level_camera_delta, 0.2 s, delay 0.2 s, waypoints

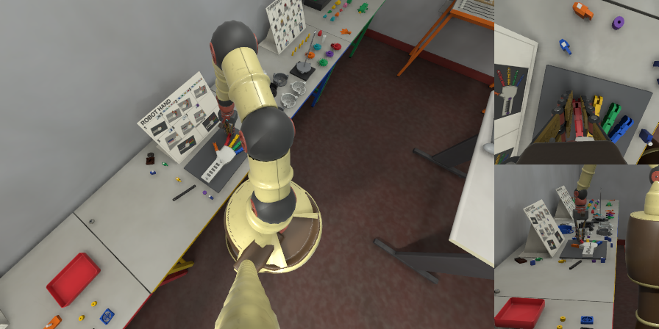R -98 934 624, 0 100 0, 95 0 -31, 16. Camera 973, 0 91 40, 100 0 0

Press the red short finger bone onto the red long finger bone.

R500504500500501500484
